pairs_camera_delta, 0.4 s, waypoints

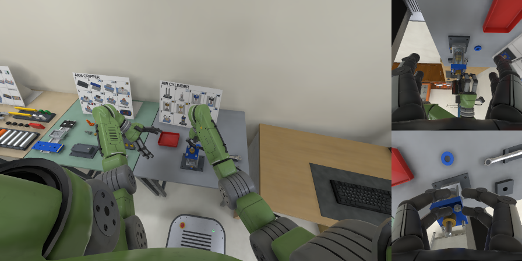R 15 81 789, 0 58 81, 92 33 -23, 15, tips 18 -16 131, 18 15 131, -18 16 130, -18 -16 131. L -217 66 737, 64 53 56, 15 -80 58, 126, tips 18 74 147, 18 -74 147, -18 -74 147, -18 74 147. Base. Camera 838, 0 -59 -81

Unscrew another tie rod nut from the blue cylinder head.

R: position x=+9 y=+7 z=-5 rotation rx=-0.1 ry=+22.8 rz=+31.5 grip=+1 thumb thumb_x=+0 thumb_y=+0 thumb_z=+0 index index_x=+0 index_y=+1 index_z=+0 middle middle_x=+0 middle_y=-1 middle_z=+0 ring ring_x=+0 ring_y=+0 ring_z=-1 | L: position x=+0 y=+0 z=+0 | base forward=+0 left=+0 turn_left=+0.0
